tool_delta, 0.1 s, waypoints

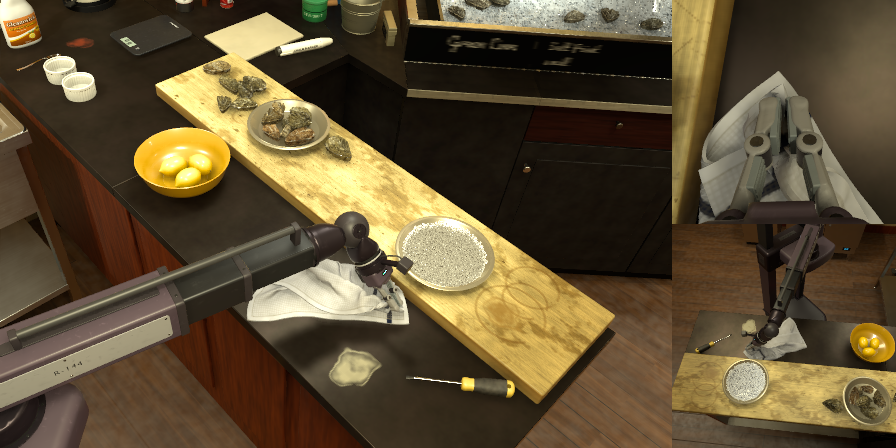R 197 1081 812, 54 76 -36, -56 0 -83, 3. Camera 1093, 5 72 69, 100 -6 0

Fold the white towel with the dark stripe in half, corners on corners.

R505505519500489500502
